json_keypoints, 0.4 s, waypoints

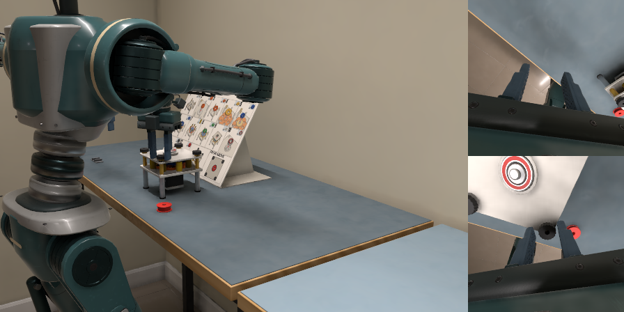R 294 65 125, 0 1 -100, 40 -92 0, 35. L 296 374 162, 0 0 -100, 34 -94 0, 50. Base. Camera -480 -1050 455, 67 71 -24, 73 -69 0
{"right": {"points": [293.7, 64.2, 244.9, 283.2, 90.1, 125.0, 305.0, 39.6, 124.8]}, "left": {"points": [295.8, 374.4, 282.4, 308.1, 341.3, 162.5, 284.1, 407.2, 162.3]}, "base": [0.0, 0.0, 0.000]}

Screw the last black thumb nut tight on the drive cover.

{"right": {"points": [294.9, 63.8, 244.2, 268.9, 73.8, 124.3, 320.6, 55.1, 124.2]}, "left": {"points": [295.7, 374.9, 282.3, 308.2, 341.8, 162.5, 283.8, 407.6, 162.2]}, "base": [0.2, -0.3, 0.000]}
